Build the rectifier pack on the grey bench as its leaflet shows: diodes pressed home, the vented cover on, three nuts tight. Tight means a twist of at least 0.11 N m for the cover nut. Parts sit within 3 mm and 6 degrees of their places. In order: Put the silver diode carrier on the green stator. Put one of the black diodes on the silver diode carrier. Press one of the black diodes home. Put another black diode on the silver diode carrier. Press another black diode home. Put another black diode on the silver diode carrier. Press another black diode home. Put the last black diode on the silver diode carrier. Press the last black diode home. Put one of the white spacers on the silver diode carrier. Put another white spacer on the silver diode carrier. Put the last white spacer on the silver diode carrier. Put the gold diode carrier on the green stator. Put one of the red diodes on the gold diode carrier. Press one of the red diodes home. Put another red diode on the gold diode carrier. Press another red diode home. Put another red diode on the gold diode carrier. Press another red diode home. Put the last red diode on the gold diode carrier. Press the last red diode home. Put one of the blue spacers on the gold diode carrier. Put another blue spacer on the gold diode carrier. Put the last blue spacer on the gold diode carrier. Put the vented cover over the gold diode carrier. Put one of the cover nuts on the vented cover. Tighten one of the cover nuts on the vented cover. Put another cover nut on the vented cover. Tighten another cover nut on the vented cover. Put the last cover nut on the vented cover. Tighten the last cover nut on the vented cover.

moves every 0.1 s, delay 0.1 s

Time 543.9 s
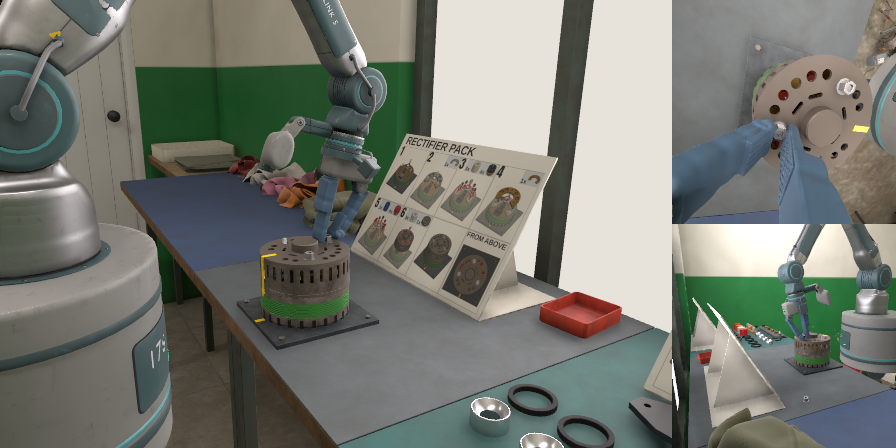C516 R494569469477597490411474463011e462432440

R500499501501518500500
R500499501501518499500
R500499501500519499500
R500499501500519500500
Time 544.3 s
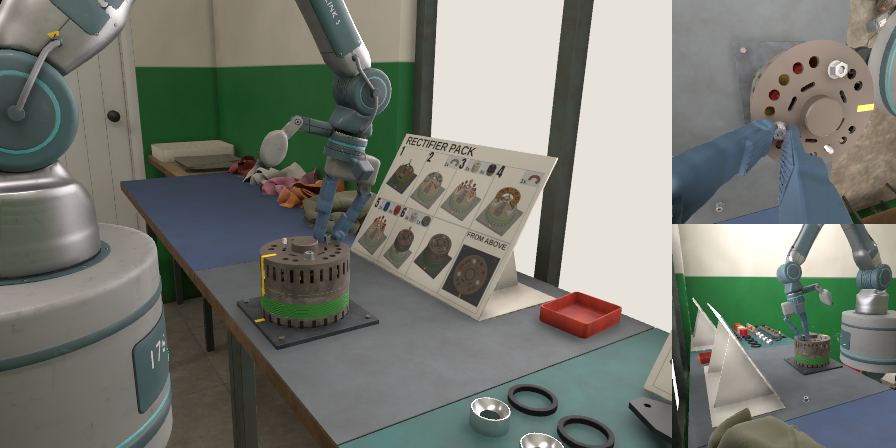C516 R495569470475597496404475488011e463431438

R500499501500518500500
R500499501500518500500
R500499501500518500500
R500499500501519500500
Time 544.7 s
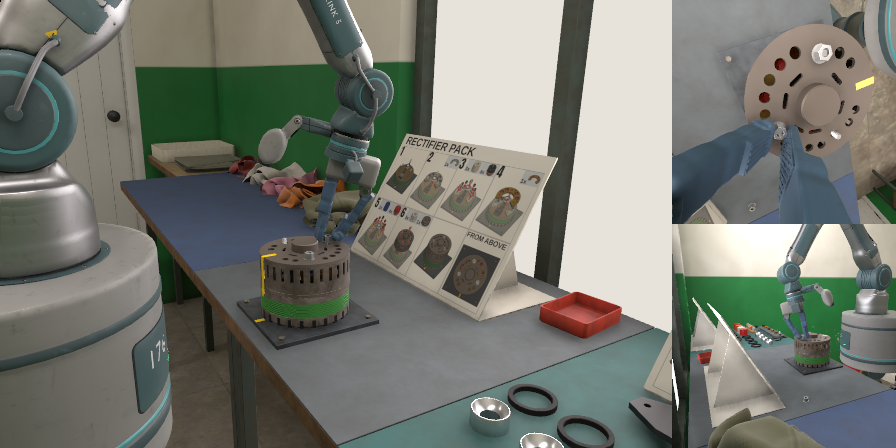C516 R495569470475597503404475515011e463431436

R500499500501519499500
R500499500500518499500
R500499500500518500500
R500499500500519500500
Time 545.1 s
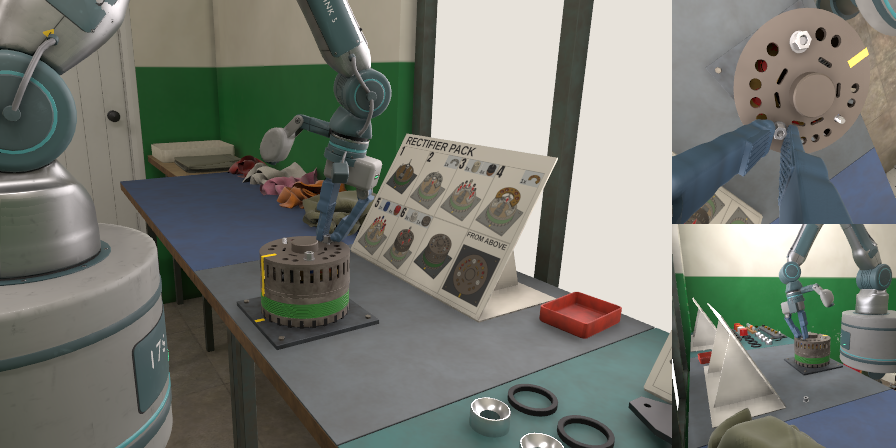C516 R496569471477597510412475540011e463430434

R500499500500519500500
R500499500500518500500
R500499500500518500500
R500499500500518500500
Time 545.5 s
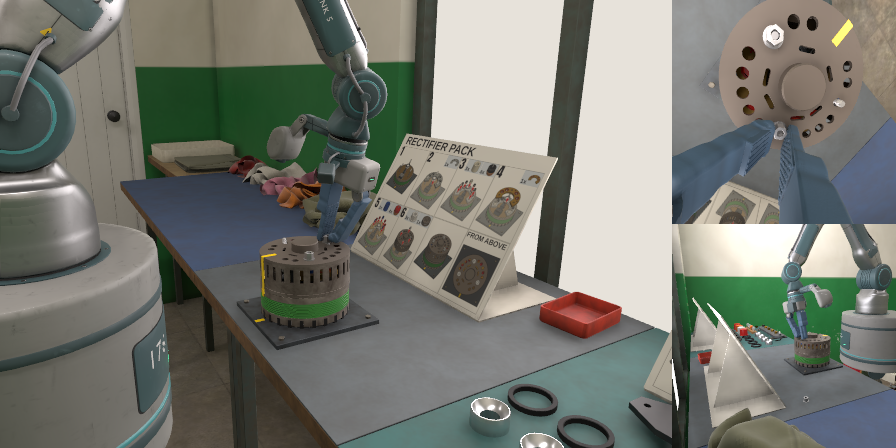C516 R497569471481597516426475563011e462428432

R500499499500518500500
R500499499500519500500
R500499499500519500500
R500499499500518500500
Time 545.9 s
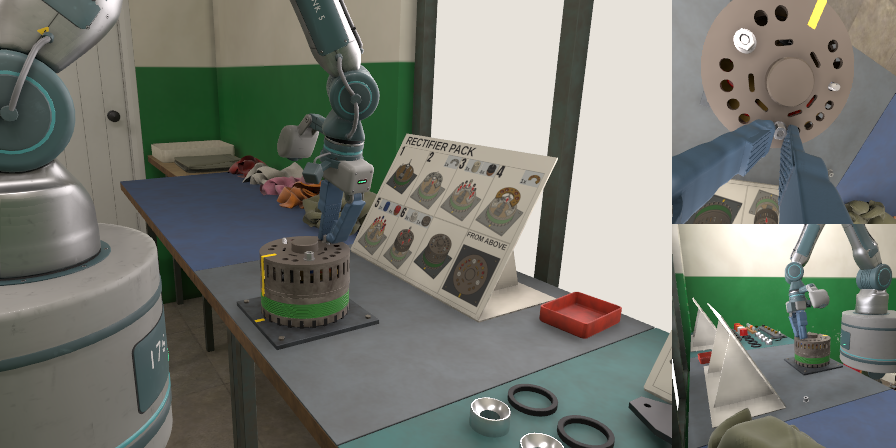C516 R497569471486597521447475581011e461427430

R500499499500518500500
R500499499500518500500
R500499499500518500500
R500499499500518500500
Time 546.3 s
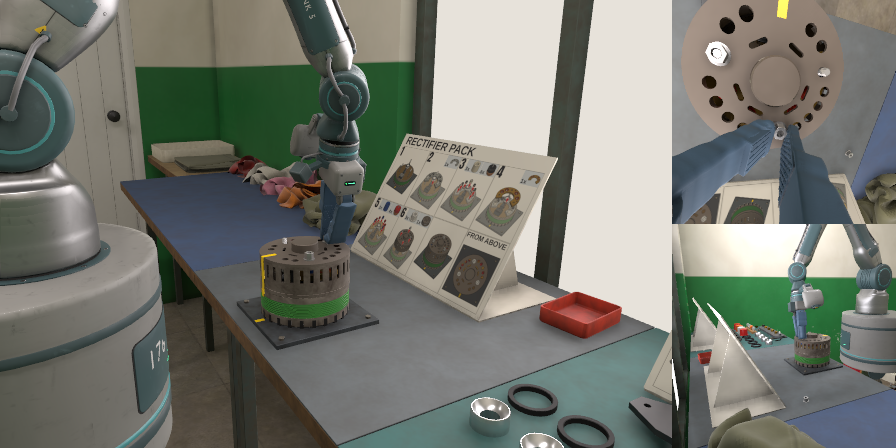C516 R498569470493597524470475592011e460426429

R500500498500519500500
R500500498500518500500
R500500498500515500500
R500500498500511500500
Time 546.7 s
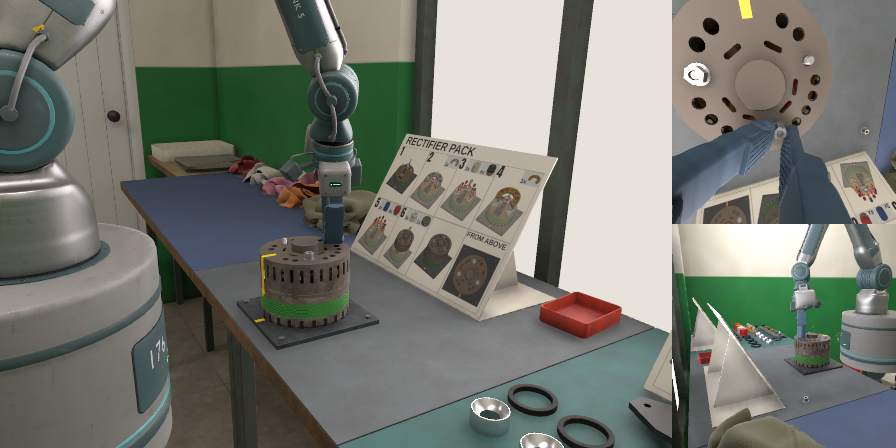C516 R499569470500597525496475597011e458425429

R499500499500506500500
hold
hold
R499500499500499500505
hold
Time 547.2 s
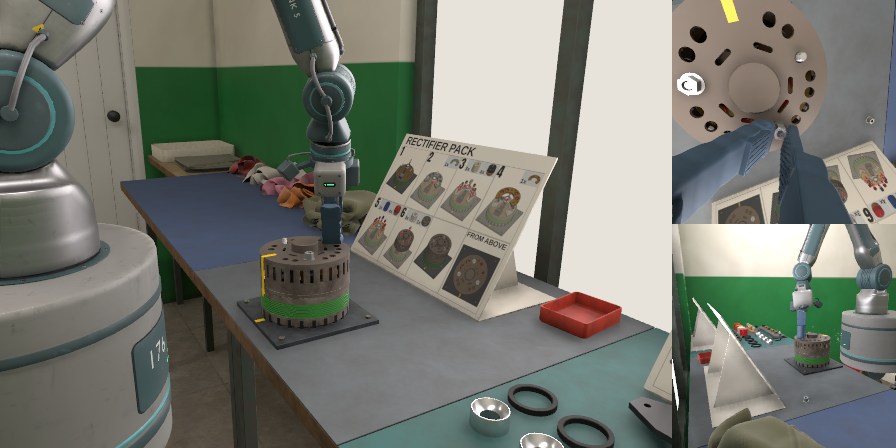C516 R499569470502597526504474597011e457424429

R499499500
hold
hold
R499498499500499501500
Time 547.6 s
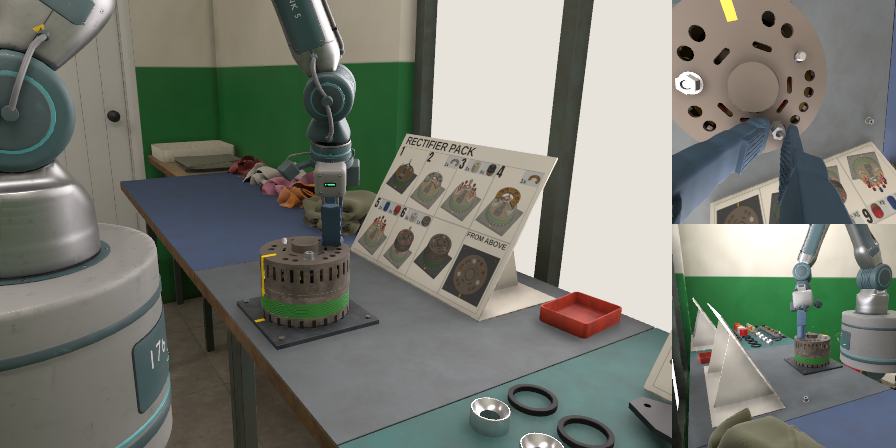C516 R499569470501597525503474597016e457424429

R498498500500496501500
R498499500500491500500
R498499500500486499500
R498499500500483500500
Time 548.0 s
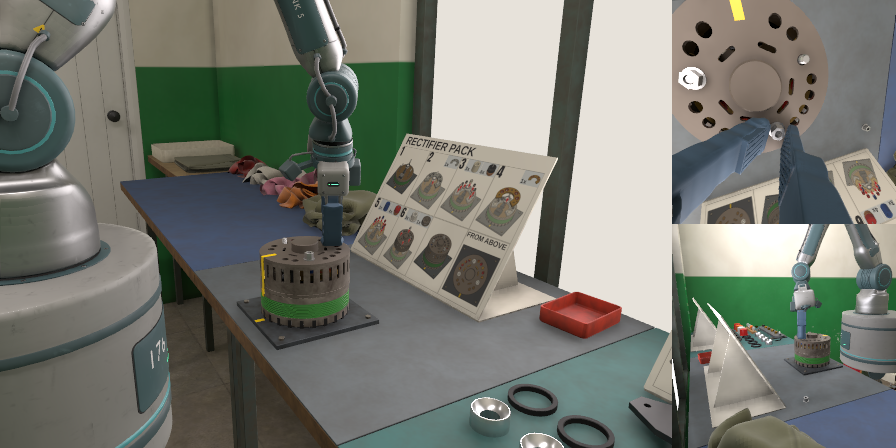C516 R499569470498597525495475597016e458425429

R498498500501482500500
R497499499501481500500
R497499499500481500500
R497499499500482500500
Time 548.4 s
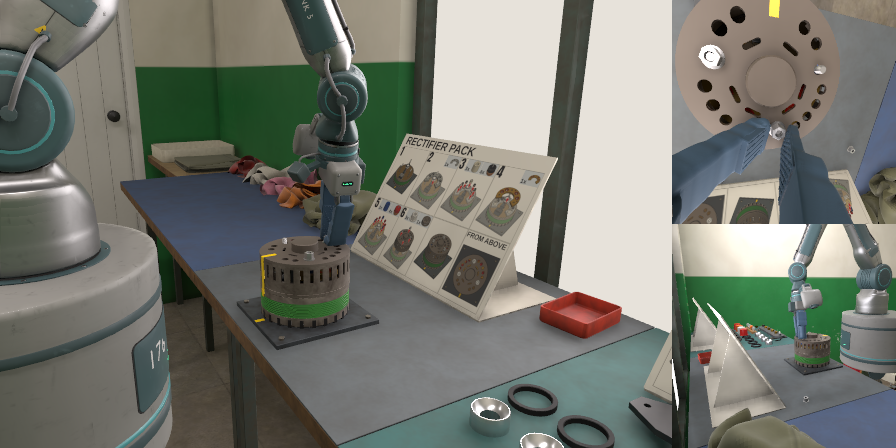C516 R498569471492597525468474591016e459426429

R497498499500482500500
R497498499500482500500
R497498499500482500500
R497499499500481500500
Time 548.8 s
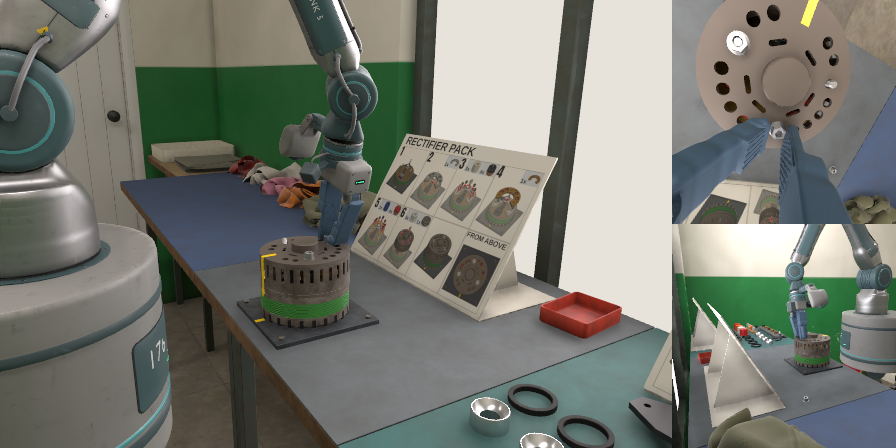C516 R497569471485597521445474580016e461427430

R497499499500481500500
R497499499500482500500
R497498499500482500500
R497498498500482500500
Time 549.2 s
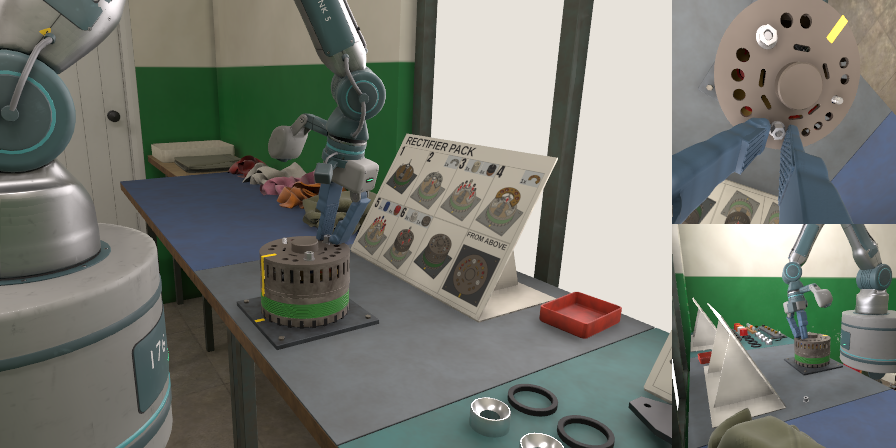C516 R496569471480597517425474561016e462428432

R497499498500482500500
R497499498500482500500
R497499498500481500500
R497499497500481500500
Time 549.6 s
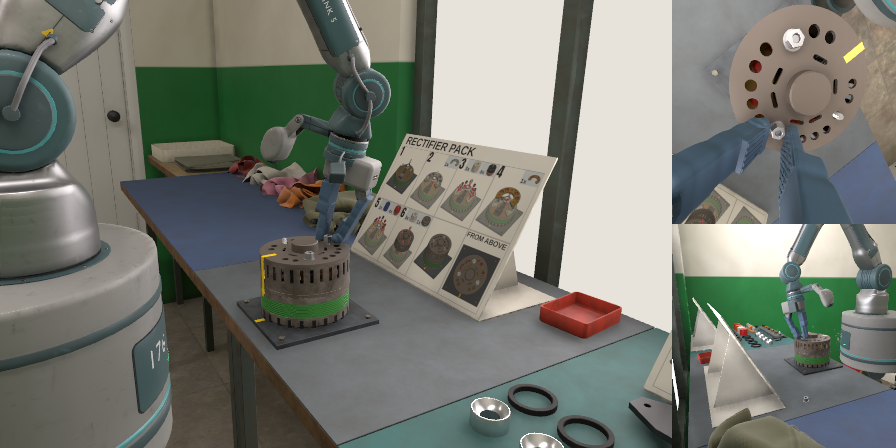C516 R495569471477597511411474539016e463429433

R498499498500482500500
R498499498499482500500
R497499497499482500500
R497499497500482500500
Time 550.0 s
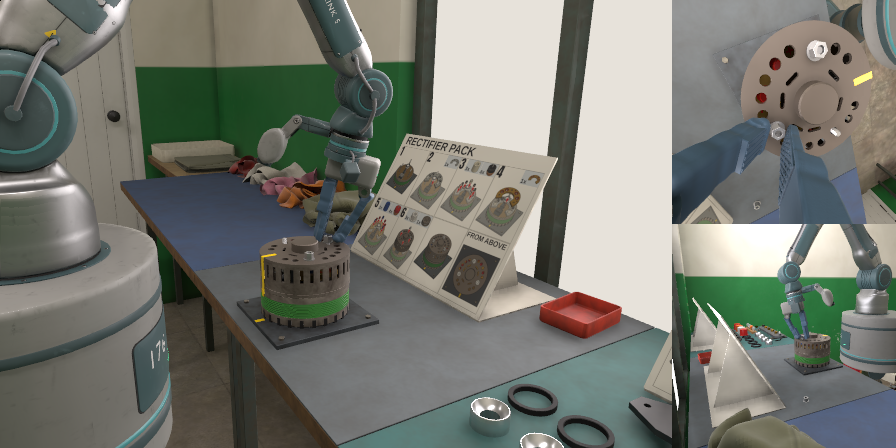C516 R495569470475597503404474513016e463430435

R498498497500481500500
R498499497500481500500
R498499497500482500500
R498499497500482500500
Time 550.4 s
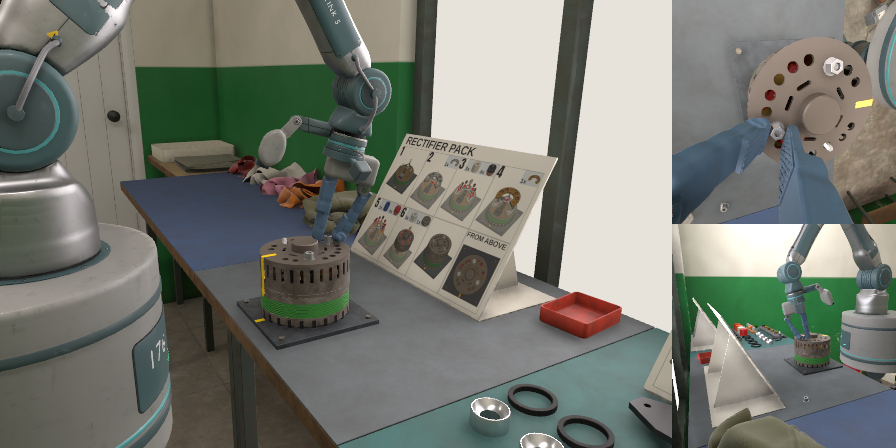C516 R494569469474597496404474486016e463431437

R498499497500482500500
R499499497500482500500
R499499498500485500500
R499499498500489500500
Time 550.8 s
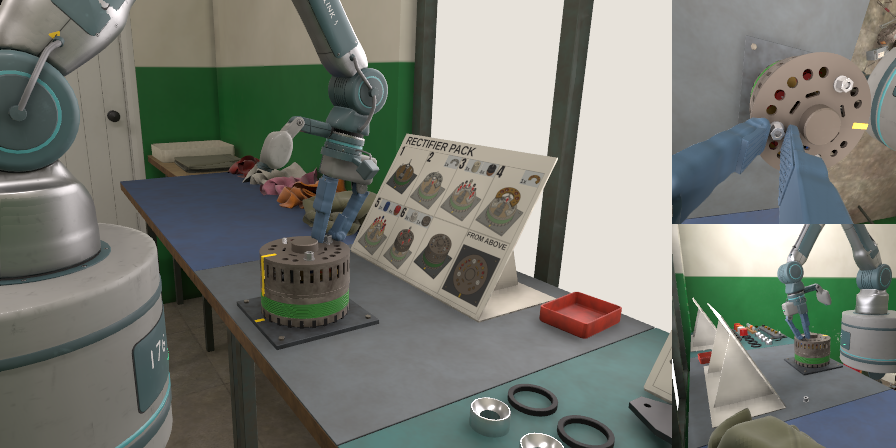C516 R494569468476597490412474461016e462432439

R499499498500494500500
hold
hold
R500498500500500499500
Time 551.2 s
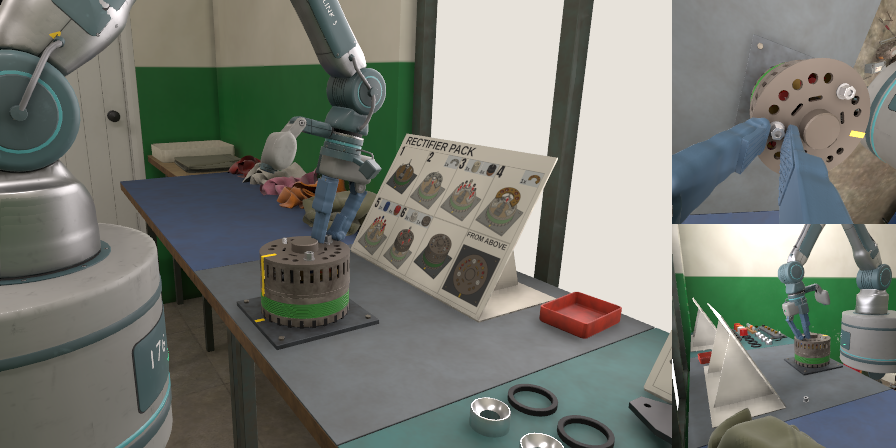C516 R494569468477597488415474454016e462432440

R500498500500500499493
hold
hold
hold
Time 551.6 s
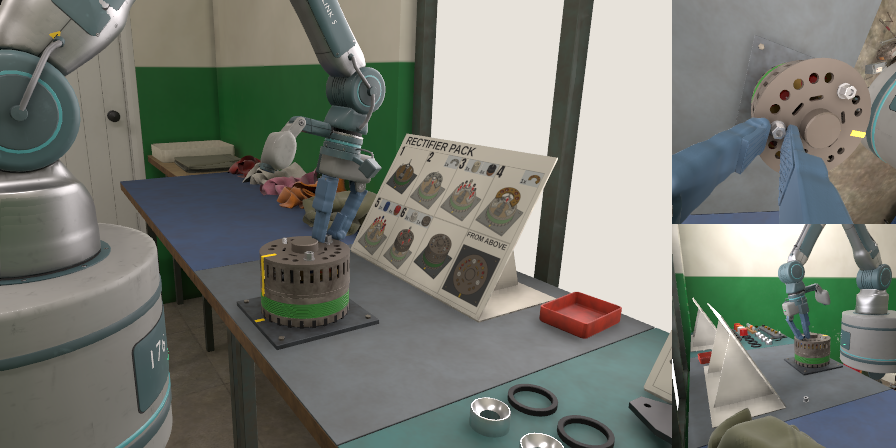C516 R494569469478597488415475454013e462432440

R499499499500500500497
hold
R499499499500501500497
R499499499500504500500
R499499500500509499500
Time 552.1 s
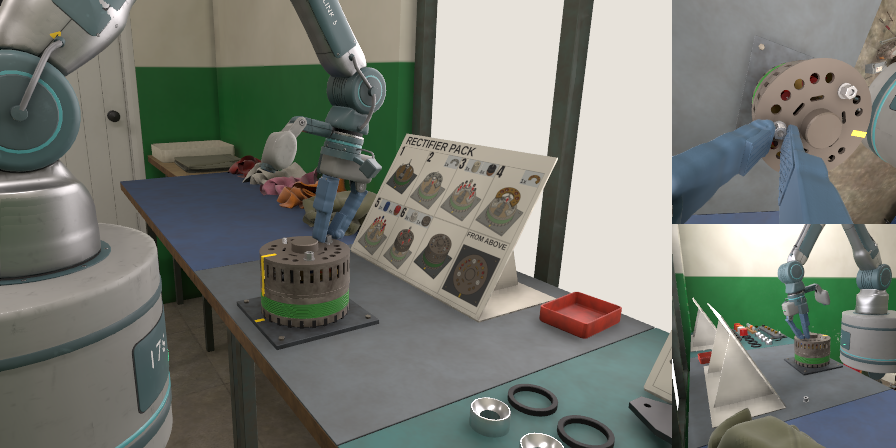C516 R494569469477597488414474455011e462432440

R499499500500514499500
R499499500500517500500
R499499500500518500500
R499499500500519500500
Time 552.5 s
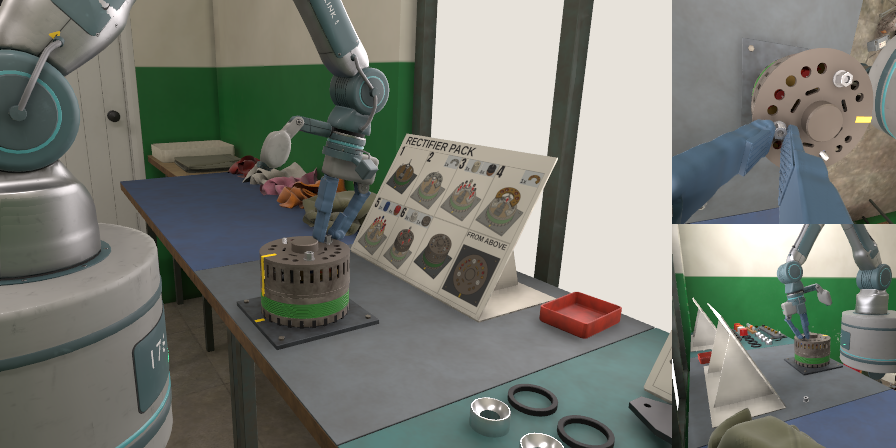C516 R494569469476597493407474474011e462432439

R499499500500519500500
R499499500500519500500
R499499500500519500500
R500499500501519500500
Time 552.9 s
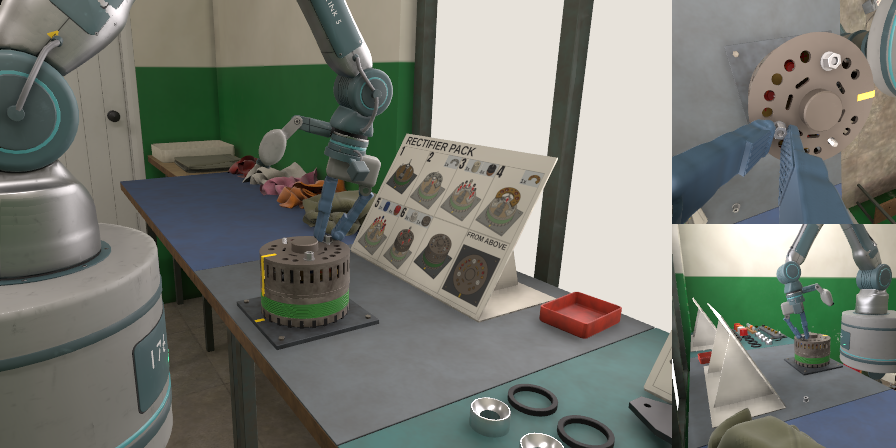C516 R495569470475597500403475501011e463431437

R500499500501518500500
R500499500500518500500
R500499500500519500500
R500500500500519500500
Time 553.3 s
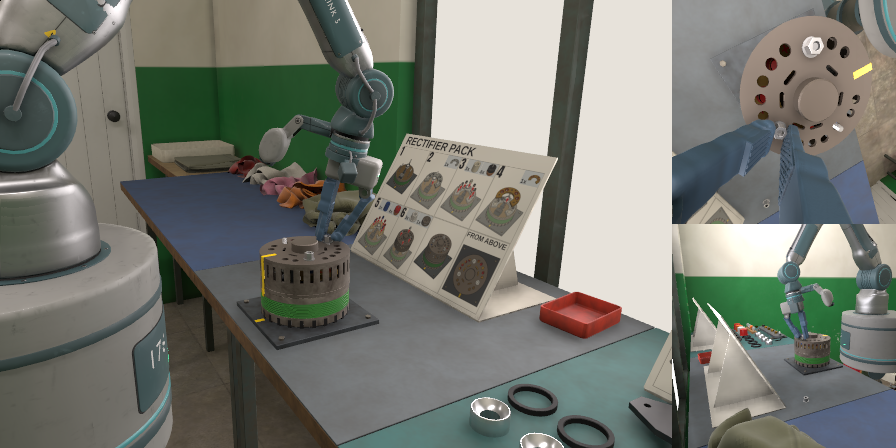C516 R496569470475597507407474527011e463430435

R500500500500519500500
R500500500500519500500
R500500500500519500500
R500500499500518500500
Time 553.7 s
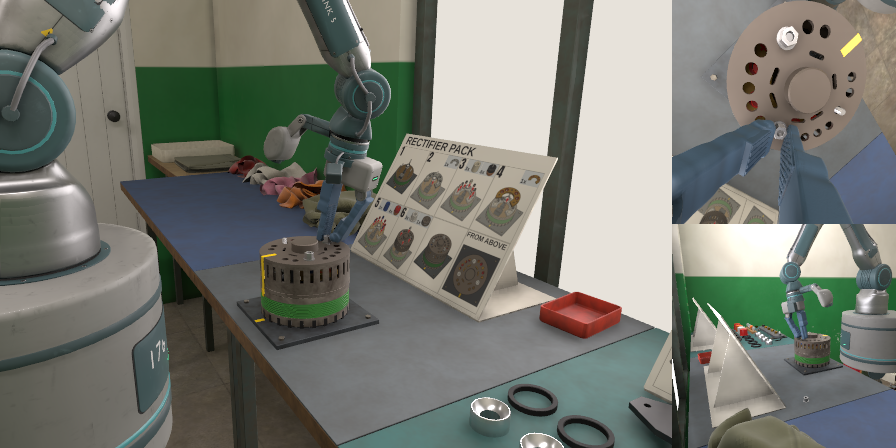C516 R496569471478597514419474552011e463429433

R500500499500518500500
R500500499500519500500
R500500499500519500500
R500500499500518500500
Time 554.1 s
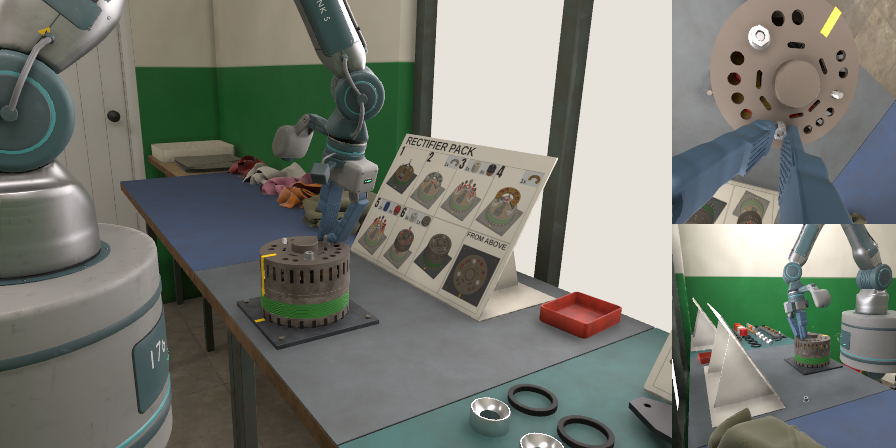C516 R497569471483597519436474572011e462428431

R500500499500518500500
R500500499500519500500
R500500499500519499500
R500500499500519500500
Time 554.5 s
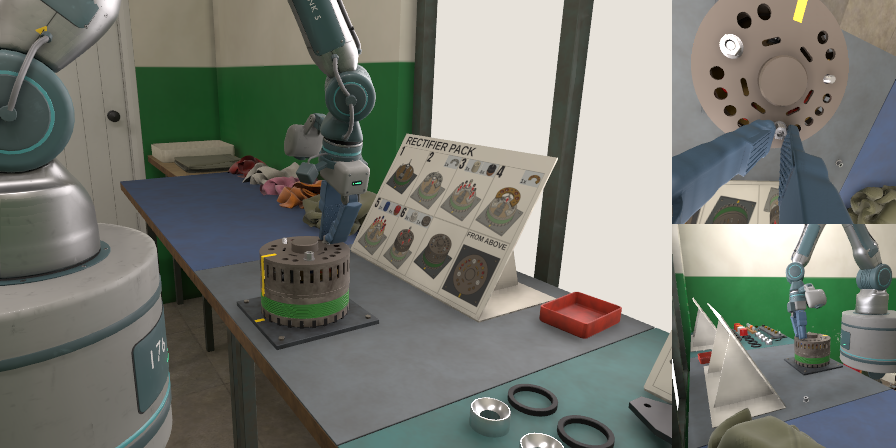C516 R498569471489597524458474587011e461427430

R500500498500519500500
R500500498500518500500
R500500498500518500500
R500500498500518500500
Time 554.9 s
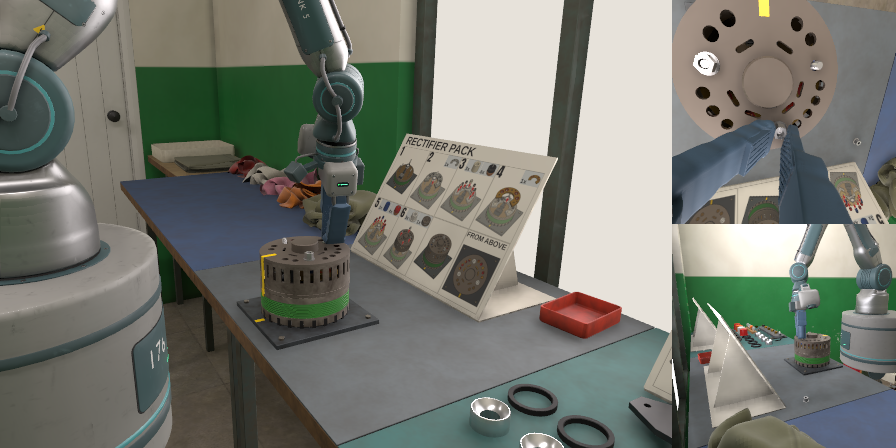C516 R499569470496597526484474595011e459425429

R500500498500515500500
R499500499500511500500
R499500499500506500500
hold
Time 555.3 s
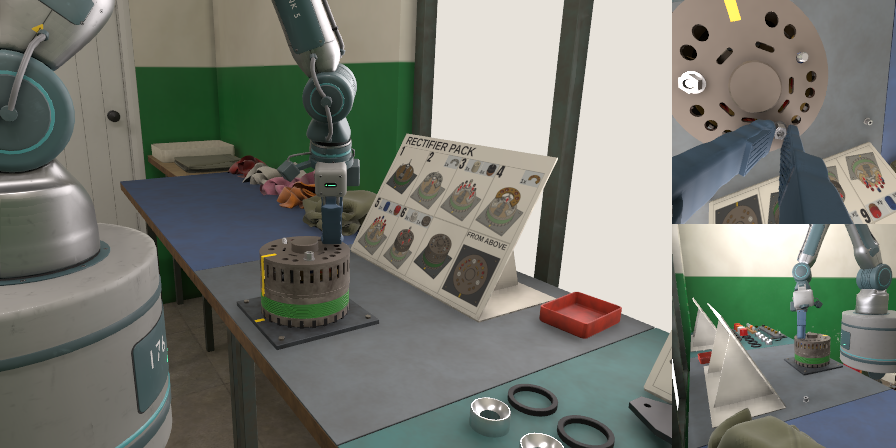C516 R499569470501596526503474596011e457424429

hold
R499500499500500500505
hold
R499500500
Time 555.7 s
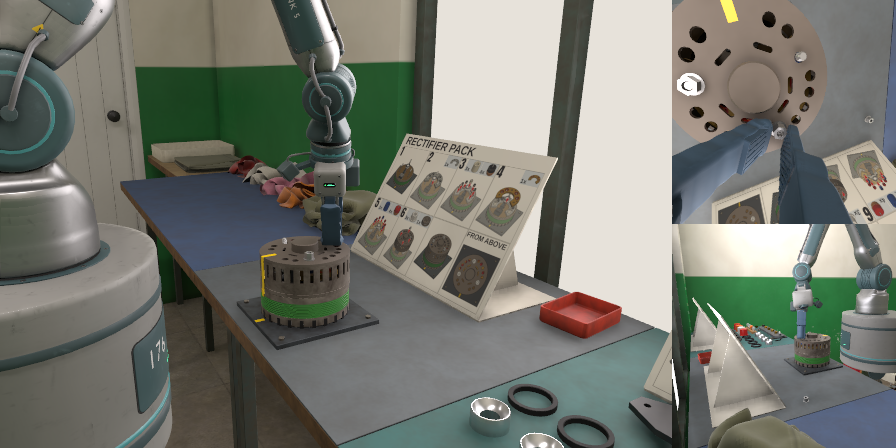C516 R499569470502596526504474596016e457424429

hold
R499499500
R499498500500499500500
R498498500500495500500
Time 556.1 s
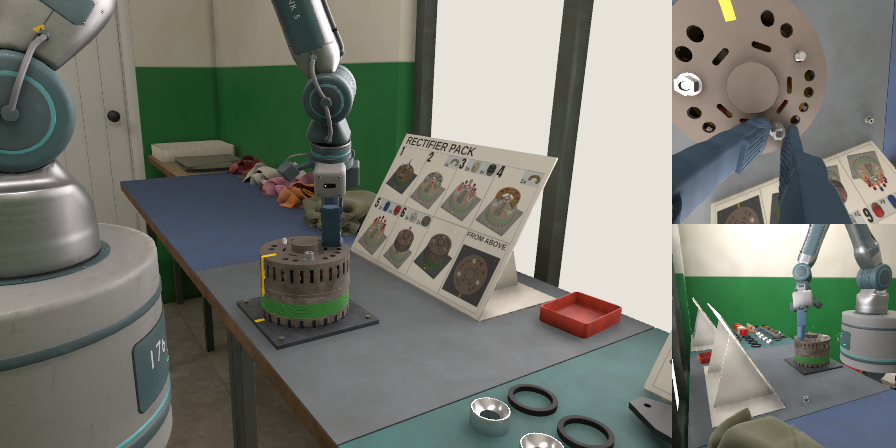C516 R499569470501597526504474596016e458424429

R498499500500491500500
R498499500500487500500
R498499500500483500500
R497498499500481500500
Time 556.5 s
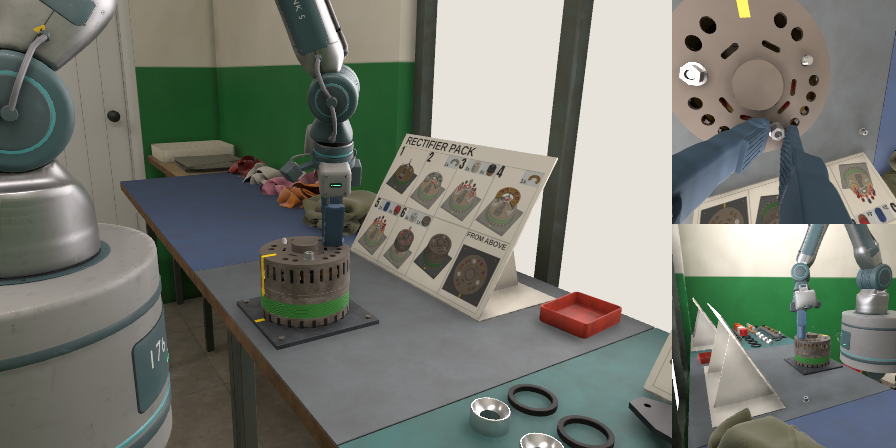C516 R499569471497597526489474596016e458425429

R497498499500482501500
R497498500500482500500
R497499500500481500500
R497499499500481500500
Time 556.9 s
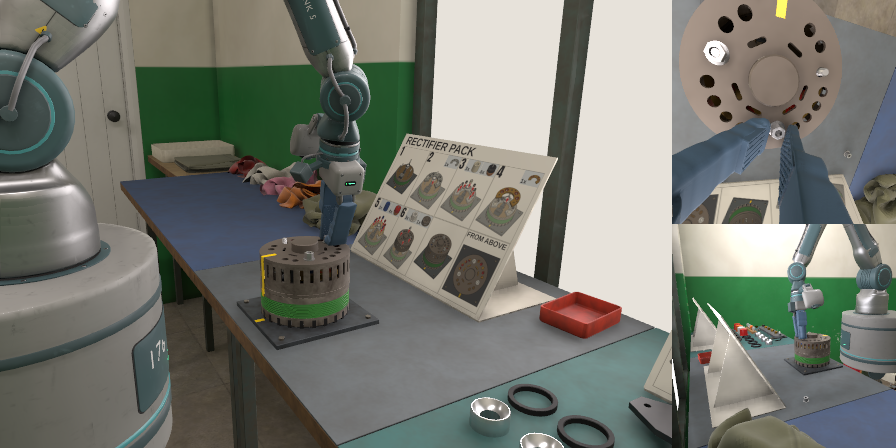C516 R498569471490597524463474589016e460426429

R498499499500482500500
R497499499500482500500
R496499499500482501500
R497498499500482500500
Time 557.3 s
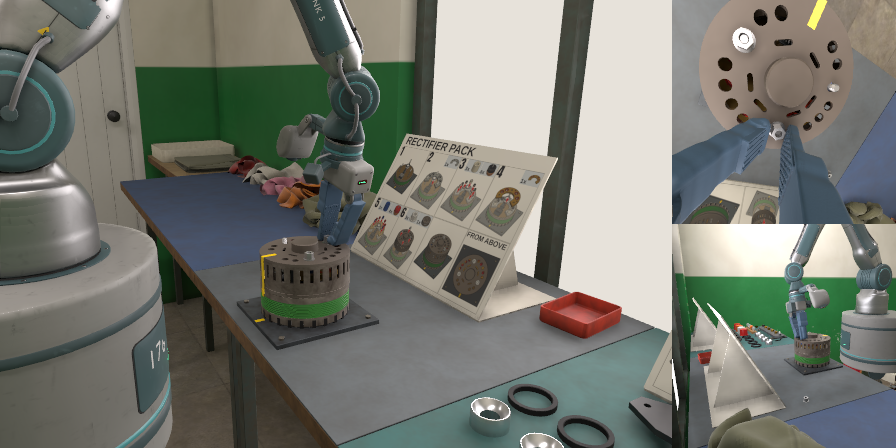C516 R497569471484597520440474576016e461427431

R497499498500482500500
R497499498500481500500
R497499498500481500500
R497498498500482500500
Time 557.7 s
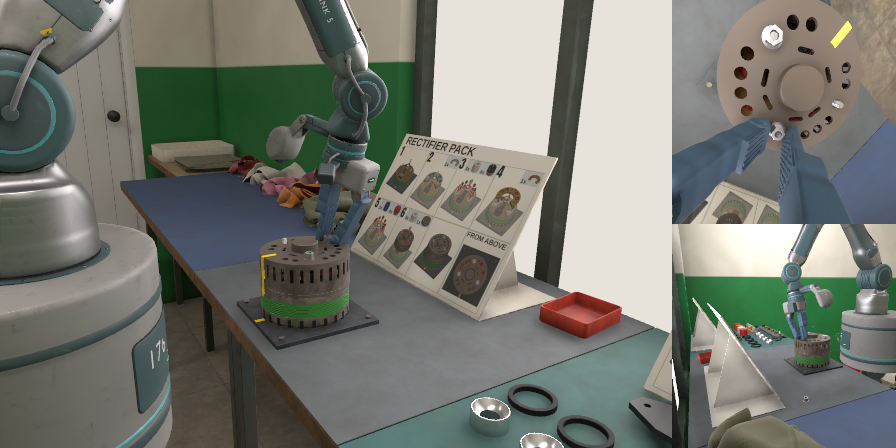C516 R496569471479597515421474556016e463429432

R497498498500482500500
R497499498500482500500
R497500498500482500500
R498499498500482500500
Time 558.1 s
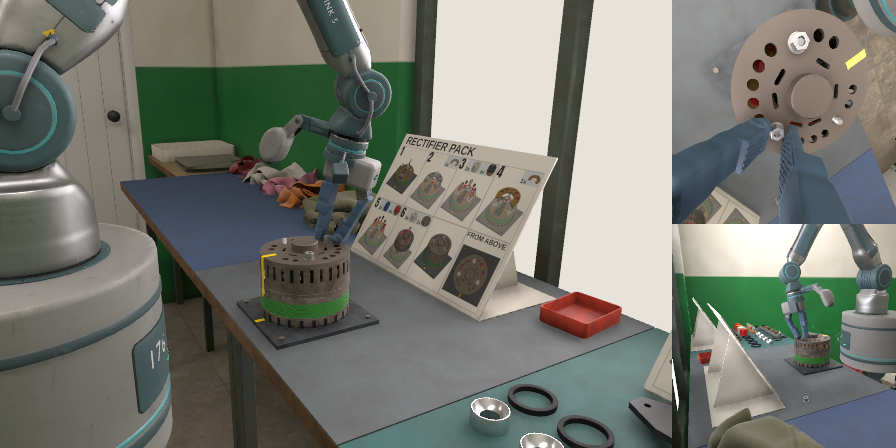C516 R495569470476597509409474533016e463430434

R497499498500482500500
R497499497499481500500
R498499497499481500500
R498498498500482500500
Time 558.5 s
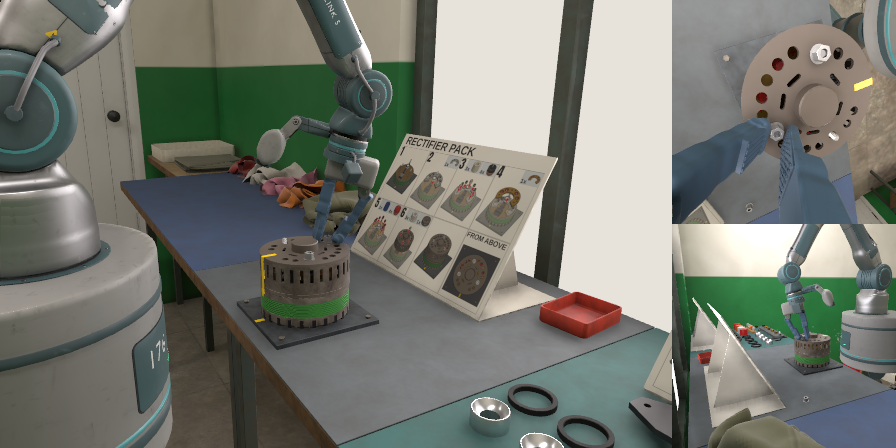C516 R494569470474597501404474507016e463431436

R498499497500482500500
R498499496500482500500
R498499497500482500500
R498499497500482500500
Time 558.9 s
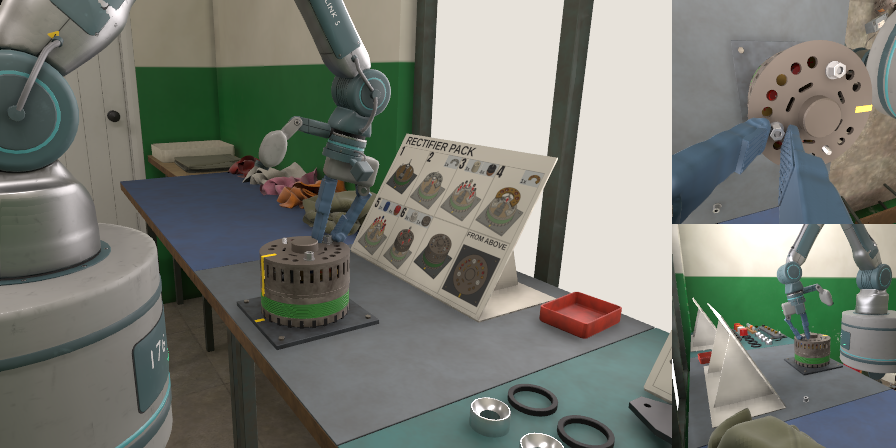C516 R494569469475597494405474481016e463432438

R498499497500482500500
R499499497500485500500
R499499498500489500500
R499499498500494500500
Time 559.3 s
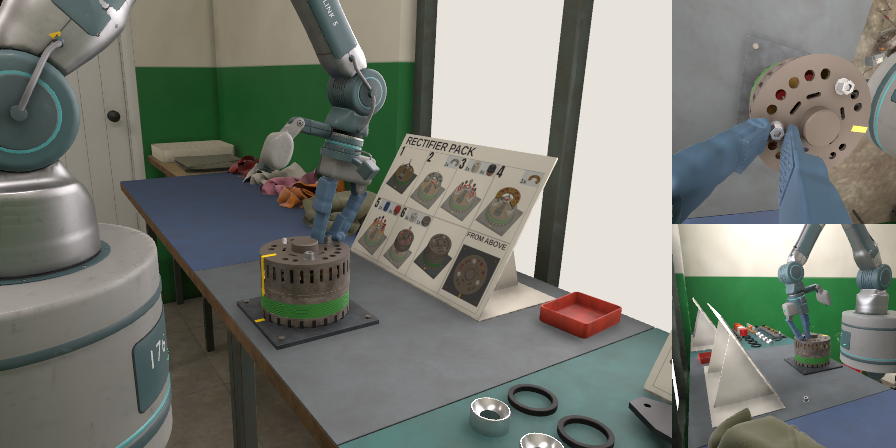C516 R494569468476596489413474458016e462432440

hold
hold
hold
R500498500500500499500
R501498501500500499493
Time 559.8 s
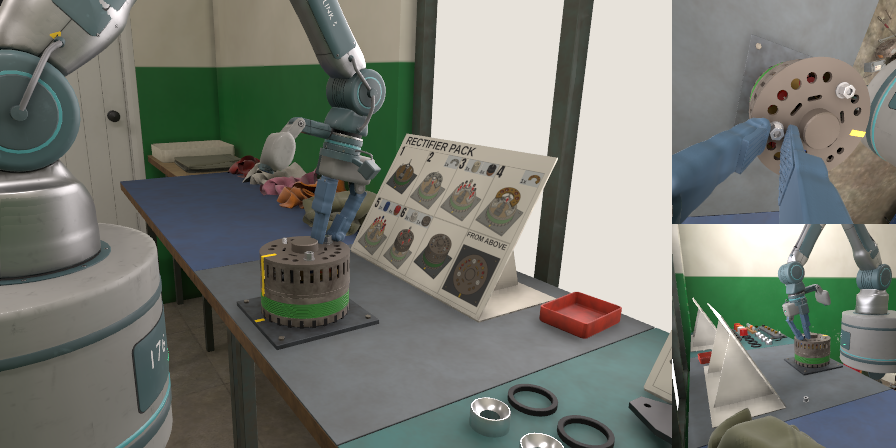C516 R494569468477596488414474456016e462432440

hold
R500499500
hold
hold
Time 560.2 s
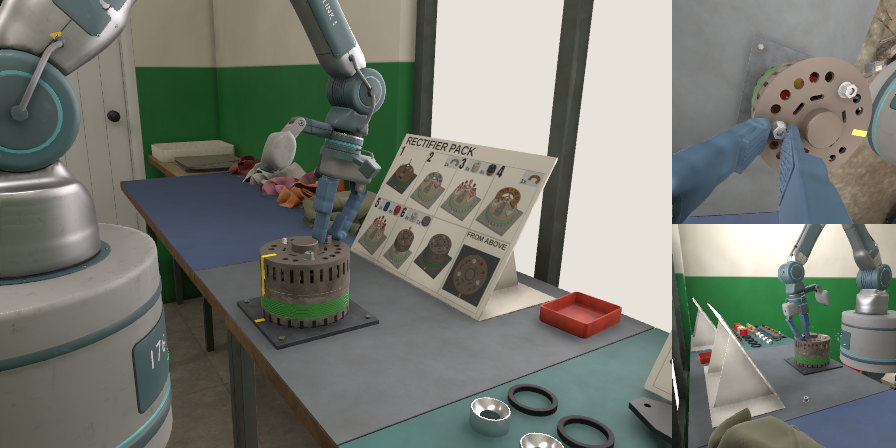C516 R494569469477597487414474456016e462432440

hold
hold
hold
R499498499501500500497
R499498499501500500497
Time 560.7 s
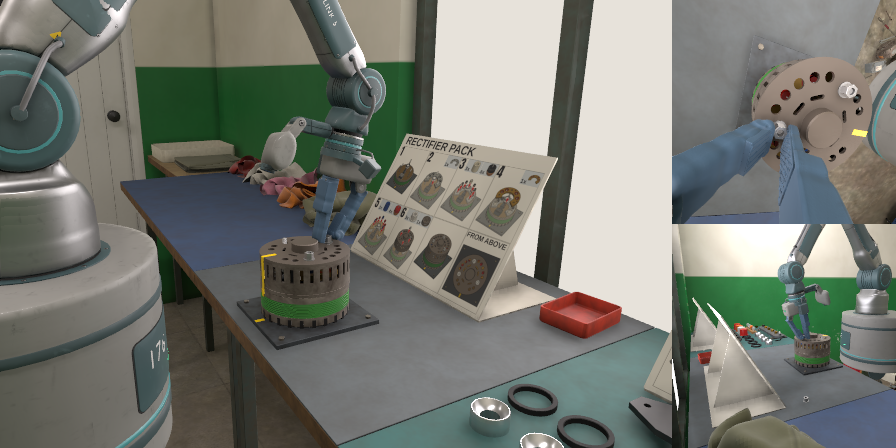C516 R494569469477597488414474456012e462432440

R499499499500501500497
R499499499500504500500
R499499500500508500500
R500499500500513499500
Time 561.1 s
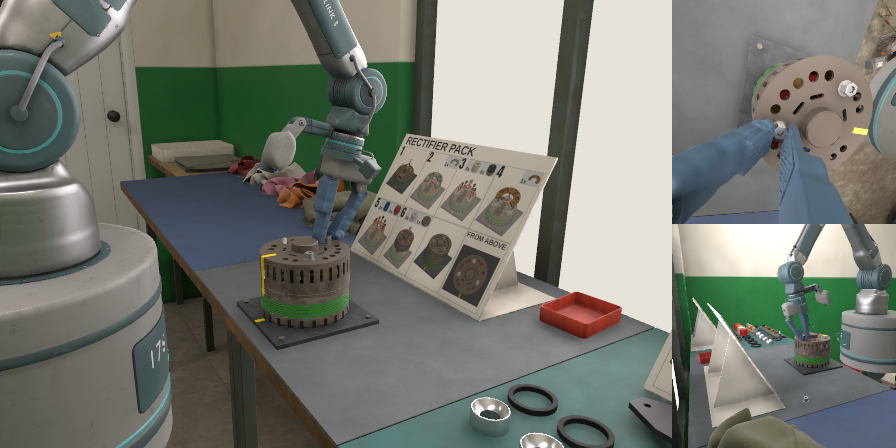C516 R494569469477597489413474459011e462432440

R500498500500517499500
R500498500500519500500
R500498500500519500500
R500498500500518500500
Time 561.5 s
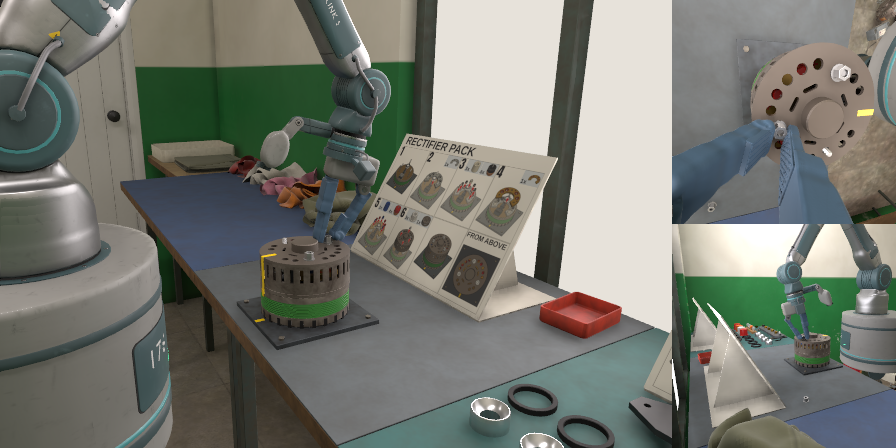C516 R494569470475597495405474482011e463432439

R500498500500518500500
R500499500500519500500
R500499500500519499500
R500499500500518499500
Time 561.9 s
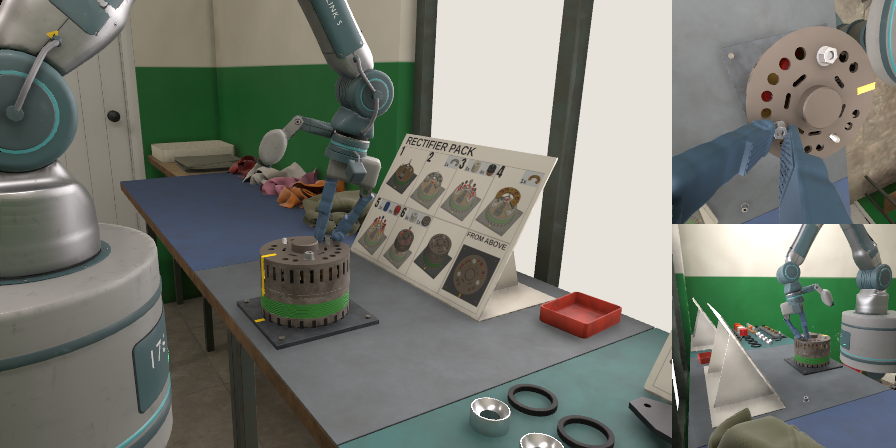C516 R495569470474597502404474509011e463431437

R500499500500518500500
R500499500500519500500
R500499500500519500500
R500499500500518500500
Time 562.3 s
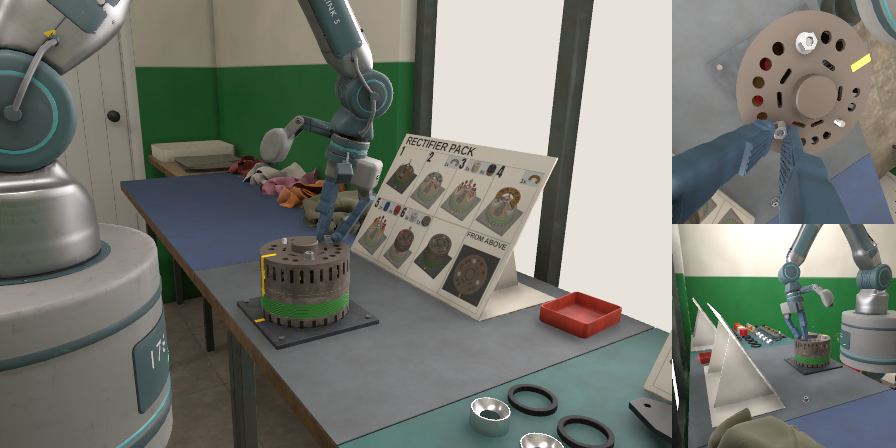C516 R496569471476597509410475535011e463430435

R501499499500518500500
R501499499500518500500
R501499499500519500500
R501499499500519500500
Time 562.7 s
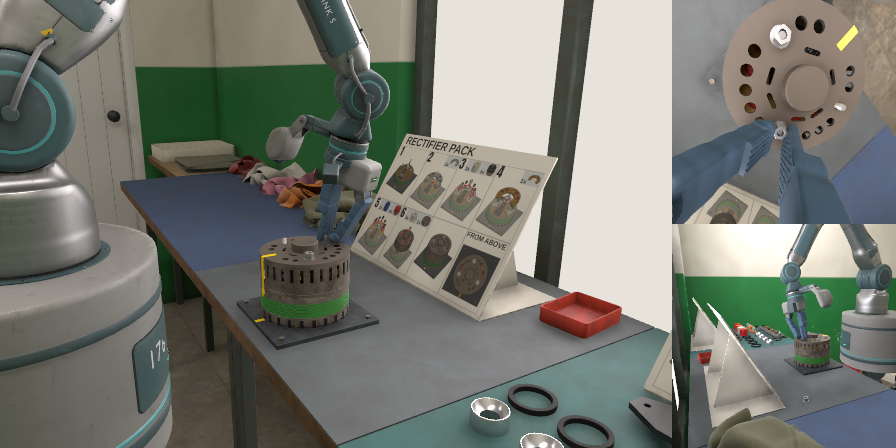C516 R497569471479597515422474558011e463429433

R500499499500518499500
R500499499500518499500
R501499499500518500500
R500499499500519500500
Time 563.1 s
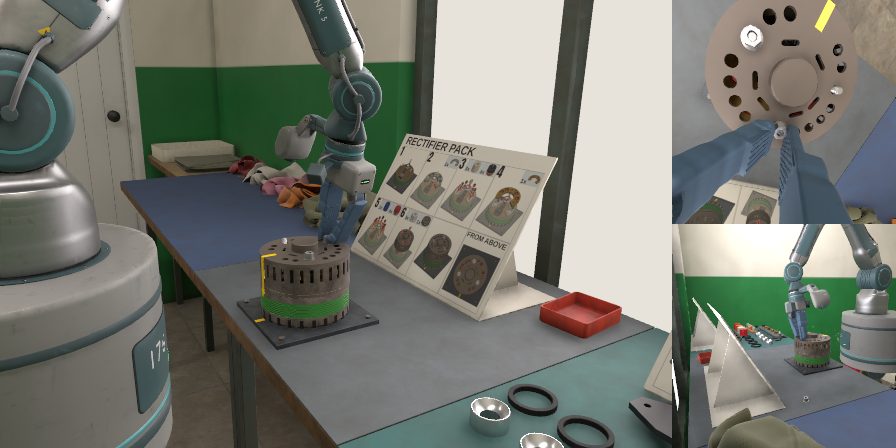C516 R497569471485597520441475577011e462428431

R500499499500518500500
R500499499500518500500
R500499499500518500500
R500499498500518500500
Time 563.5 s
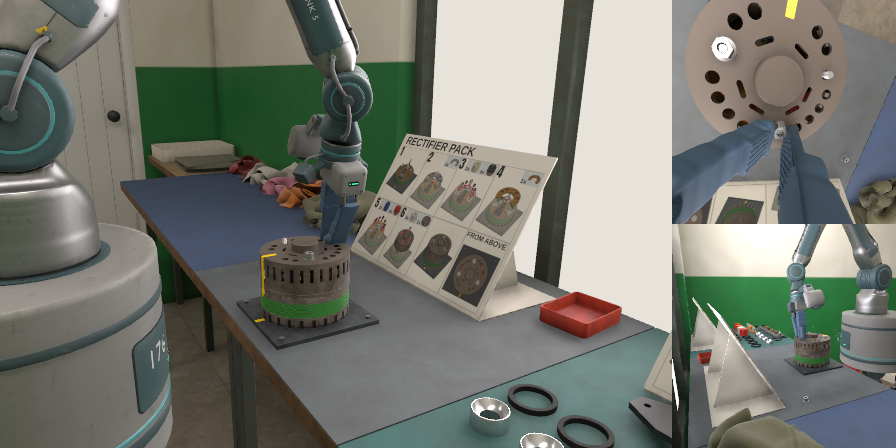C516 R498569471491597524465474590011e460426430

R500499498500519500500
R500499498500519500500
R500499498500518500500
R500499499500514500500
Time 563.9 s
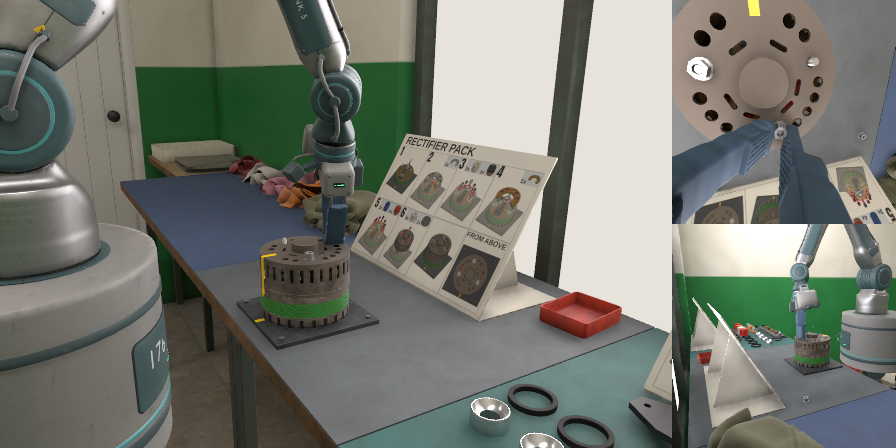C516 R499569470498597526491474596011e459425429

R499499499500511500500
R499499499500506500500
hold
hold
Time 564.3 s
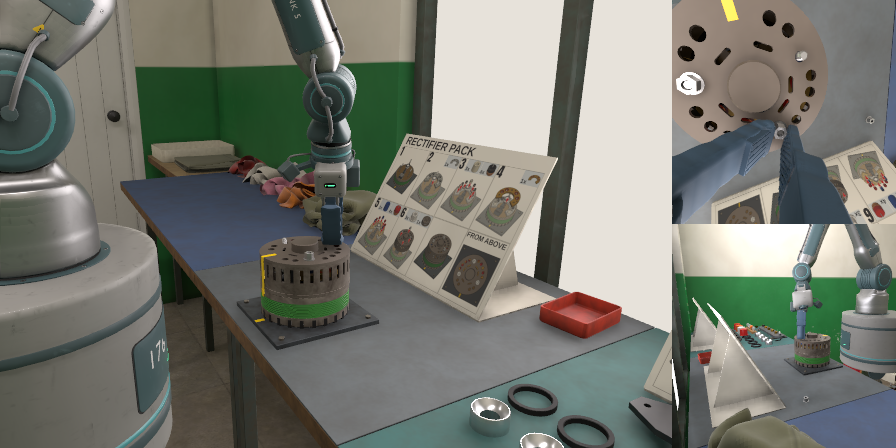C516 R499569470501597526504474597011e457424429

R499499500500500500505
hold
hold
hold
hold
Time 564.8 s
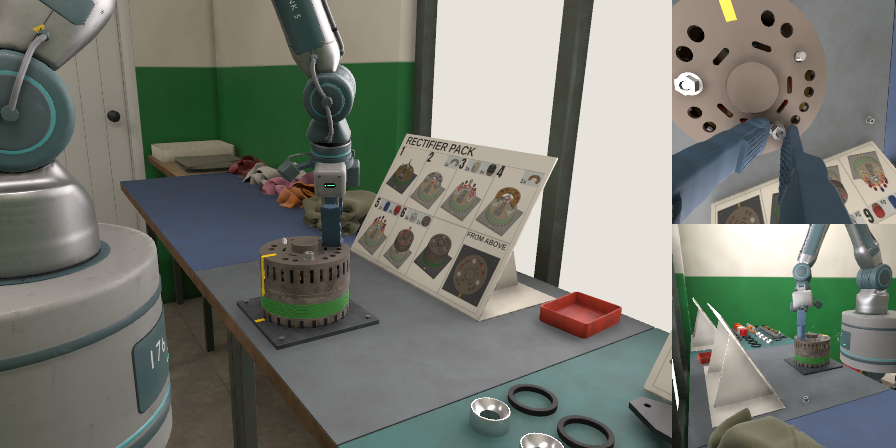C516 R499569470501597526504474597016e457424429

R499499499500499500500
R499498500500495500500
R498498500500491500500
R498499500500487500500
R498499500500483500500
